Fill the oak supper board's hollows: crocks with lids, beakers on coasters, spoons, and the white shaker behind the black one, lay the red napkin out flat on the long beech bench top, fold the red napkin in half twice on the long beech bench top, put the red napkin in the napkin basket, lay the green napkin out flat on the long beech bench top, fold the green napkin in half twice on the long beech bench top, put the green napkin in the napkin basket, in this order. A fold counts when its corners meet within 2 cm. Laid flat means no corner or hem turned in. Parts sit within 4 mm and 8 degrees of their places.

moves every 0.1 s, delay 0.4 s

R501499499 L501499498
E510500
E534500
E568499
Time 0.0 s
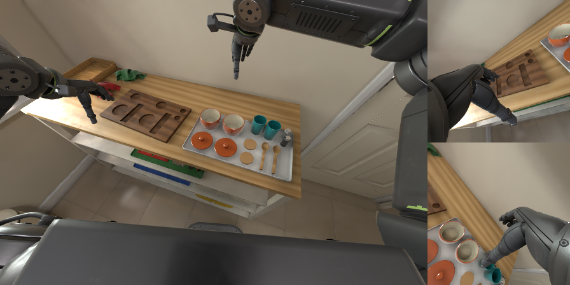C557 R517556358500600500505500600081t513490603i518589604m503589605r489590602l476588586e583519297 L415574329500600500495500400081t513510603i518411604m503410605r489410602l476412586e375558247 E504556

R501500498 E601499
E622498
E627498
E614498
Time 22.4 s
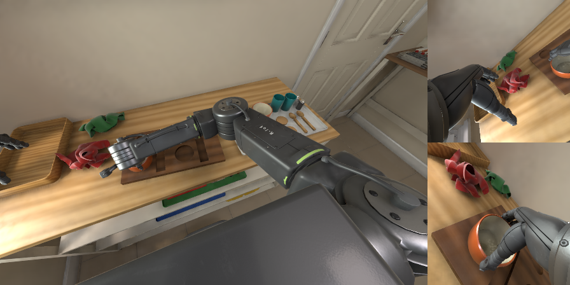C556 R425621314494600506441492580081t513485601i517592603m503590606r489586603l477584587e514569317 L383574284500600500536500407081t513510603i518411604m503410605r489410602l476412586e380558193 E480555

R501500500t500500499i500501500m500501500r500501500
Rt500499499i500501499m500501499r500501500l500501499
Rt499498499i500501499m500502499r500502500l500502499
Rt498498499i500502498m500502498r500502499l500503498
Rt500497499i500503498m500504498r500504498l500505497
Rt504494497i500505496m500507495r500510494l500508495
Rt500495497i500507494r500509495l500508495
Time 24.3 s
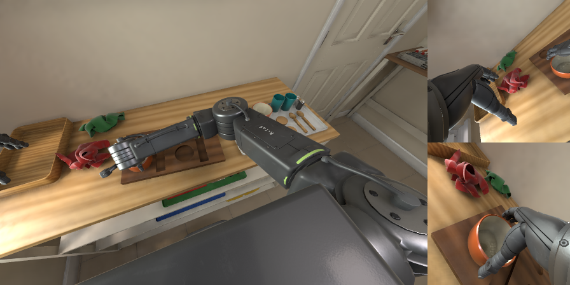C556 R425622314494600506441492580081t512473594i518605594m503606595r489606592l475602574e514569317 L383574284500600500536500407081t513510603i518411604m503410605r489410602l476412586e380558193 E480555

hold
R501491499
R501482499
R504468501e502480507
R510459505e506464512
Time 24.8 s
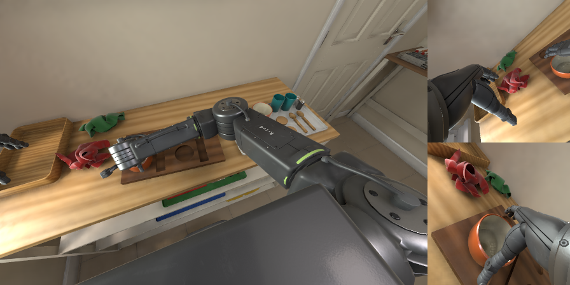C556 R425622314494600506441492580081t513469589i518610590m503611591r489611588l474605570e514569317 L383574284500600500536500407081t513510603i518411604m503410605r489410602l476412586e380558193 E480555

R525462511499501500500e518452518
R539472518499502499500e529446520
R551484524499503499500e539446520 Le500500500
R557493526499504499500e544459517
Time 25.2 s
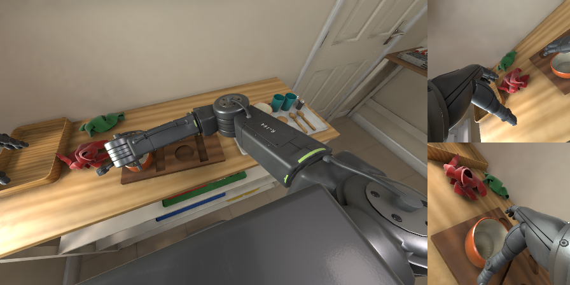C556 R426614315493600506441491580081t513469589i518610590m503611591r489611588l474605570e515564319 L383574284500600500536500407081t513510603i518411604m503410605r489410602l476412586e380557193 E480555

R559498527498504499500e551480515
R559501528498504499500
R559501528
R559501529499503498500
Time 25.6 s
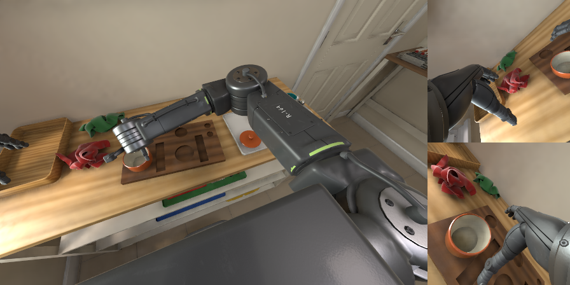C556 R439607321494600506443492581081t513469589i518610590m503611591r489611588l474605570e525549325 L383574284500600500536500407081t513510603i518411604m503410605r489410602l476412586e380558193 E480555

R559500529499503498500e559496503
R560500529499504498500e558495499
R559500529e558495496
R559501529499503499500e557496492
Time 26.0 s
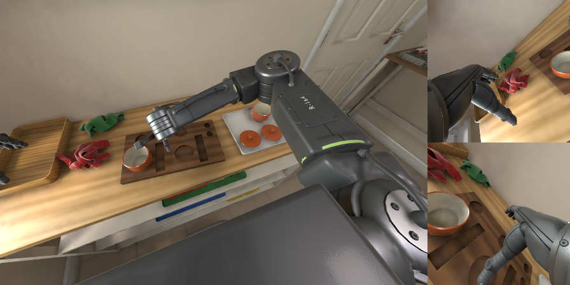C556 R456607330494600504445493584081t513469589i518610590m503611591r489611588l474605570e543547329 L383574284500600500536500407081t513510603i518411604m503410605r489410602l476412586e379558193 E480555

R559500529499503499500e556496489
R560500529499504499500e555497485
R560499529499504499500e554498483
R560500528499504499500e552499480
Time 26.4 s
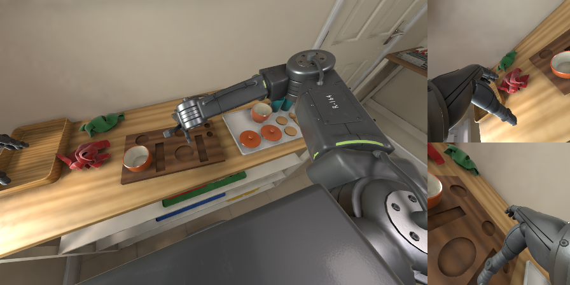C556 R474609340496600504448495585081t513469589i518610590m503611591r489611588l474605570e562547329 L383575284500600500536500407081t513510603i518411604m503410605r489410602l476412586e380559193 E480555

R560500528e549498478
R561501528499503499500
R560500529499503499500
R560499529499504499500
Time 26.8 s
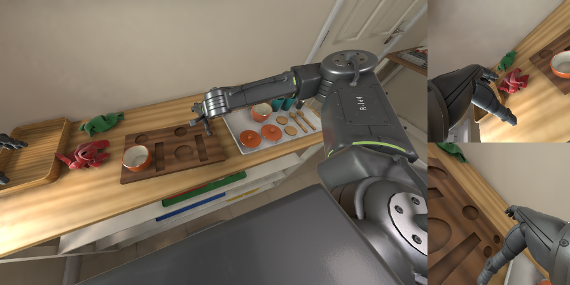C556 R492608350497600503451496587081t513469589i518610590m503611591r489611588l474605570e579545324 L383574284500600500536500407081t513510603i518411604m503410605r489410602l476412586e379558193 E480555

R559499529500504499500
R559499528500504499500
R559499528
R559499528499503499500
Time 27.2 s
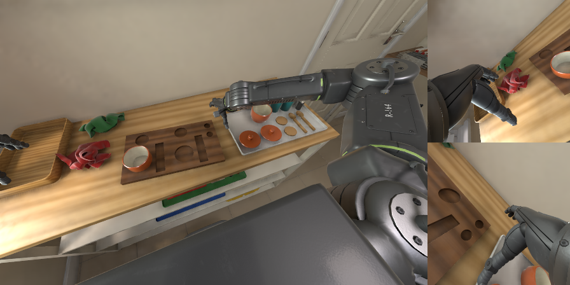C556 R510608359498600501454498589081t513469589i518610590m503611591r489611588l474605570e593545317 L382575284500600500536500407081t513510603i518411604m503410605r489410602l476412586e379559193 E480555

R559498528499503499500e519498480
R559498529499504499500
R559498528
R558500527500504499500
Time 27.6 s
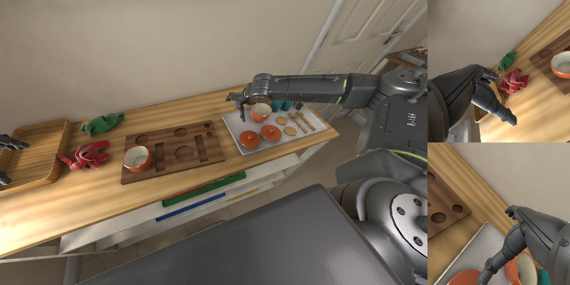C556 R528608369499600501457498590081t513469589i518610590m503611591r489611588l474605570e602546309 L382575284500600500536500407081t513510603i518411604m503410605r489410602l476412586e379559193 E480555

R556504525500504499500
R551508523
R537514517
R521517510
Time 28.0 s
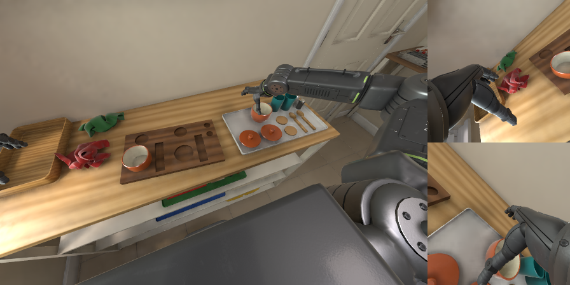C556 R546607378499600500460500592081t513469589i518610590m503611591r489611588l474605570e607545304 L382574284500600500536500407081t513510603i518411604m503410605r489410602l476412586e379558193 E480555

R509514504
hold
R501503499
hold
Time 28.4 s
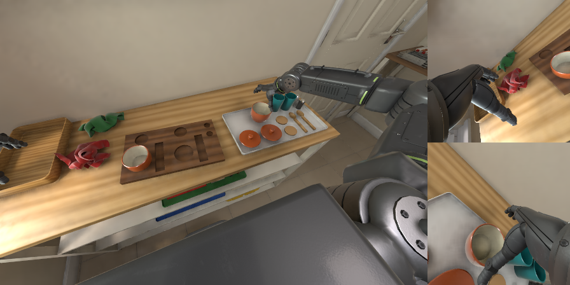C556 R559611385500600499463500593081t513469589i518610590m503611591r489611588l474605570e608547303 L382573284500600500536500407081t513510603i518411604m503410605r489410602l476412586e379558193 E480555

hold
hold
hold
hold
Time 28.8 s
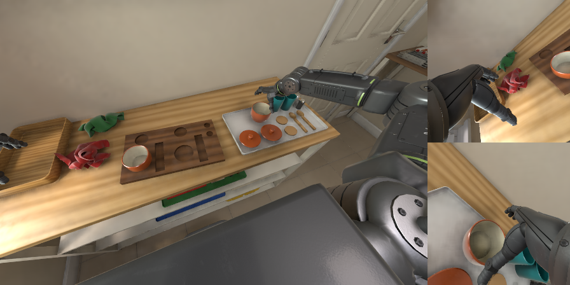C556 R560613385500600500463500593081t513469589i518610590m503611591r489611588l474605570e608547303 L382574284500600500536500407081t513510603i518411604m503410605r489410602l476412586e379558193 E480555

R499499499
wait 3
R499510499i500499500m500499500r500499500
R498520499500501500500t500500501r500499501l500499501
R497528500i500499501m500499501e491503510
R497530501
R498522500
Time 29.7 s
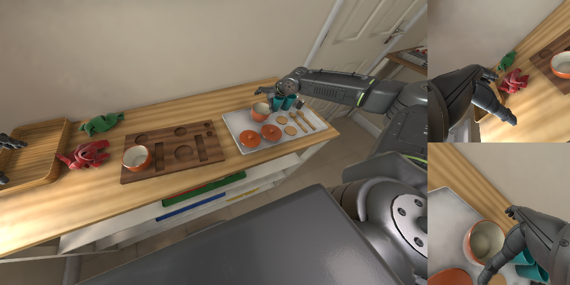C556 R560613385500600500463500593081t513469589i518610590m503611591r489611588l474605570e608548304 L382574284500600500536500407081t513510603i518411604m503410605r489410602l476412586e379558193 E480555

hold
R500505499l501500500
Rt499501500
hold
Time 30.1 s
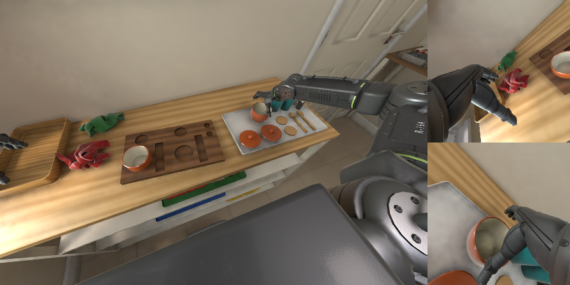C556 R559622385500600499464501593081t513469590i518609590m503610592r490610589l474604571e605550306 L382574284500600500536500407081t513510603i518411604m503410605r489410602l476412586e379558193 E480555

Rt500501500
Rt500503502i500497502m500497502r500497503l500499501
Rt501508507i500491507m500491507r500491507l502495506
Rt500512510i500488509m500488509r500487509l502492508
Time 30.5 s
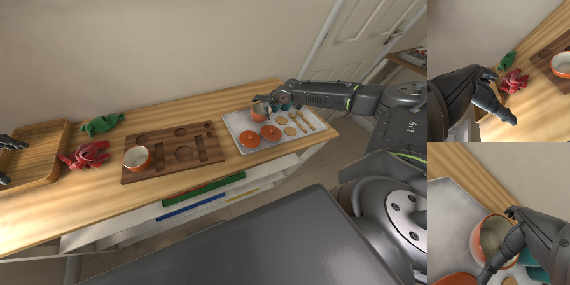C556 R559624386500600499464501593081t512469590i518609591m503610592r490610589l474604571e605550307 L382574284500600500536500407081t513510603i518411604m503410605r489410602l476412586e379559194 E480555

Ri500488508m500488508r500486509l501492508
Rt500510506i500487508m500487507r500487507l500490508
Rt501503502i500499501m500501499r500497502l500495504
Rt501500499i500500499m500503497
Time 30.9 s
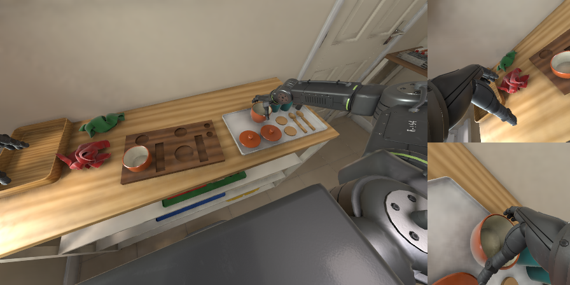C556 R558624386500600499464501593081t512473593i518601597m503602598r490602595l476600576e605550307 L382574284500600500536500407081t513510603i518411604m503410605r489410602l476412586e379558194 E480555

Ri499498500
Rt500500499i499497500
Ri499498500
hold
